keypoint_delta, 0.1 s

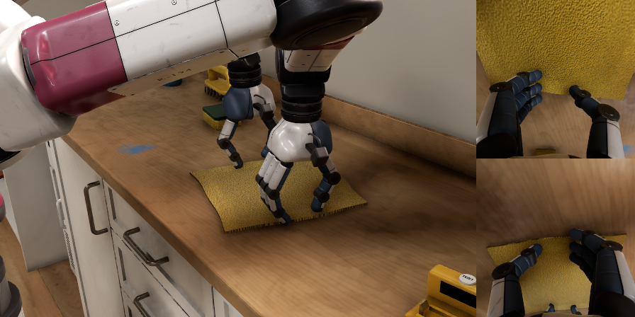R 71 419 783, -4 100 -1, -96 -4 -29, 43, tips 0 -31 145, 23 30 146, 0 30 146, -23 30 146. L 6 419 987, 5 100 1, -96 5 -29, 44, tips 0 32 145, 23 -30 147, 0 -30 147, -23 -30 147. Camera 439, -2 39 92, 100 6 0

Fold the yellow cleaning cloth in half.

R501503500494501498502500501t500504500i500496500m500496500r500496500 L501503500504501502495501500t500496500i500504500m500504500r500504500
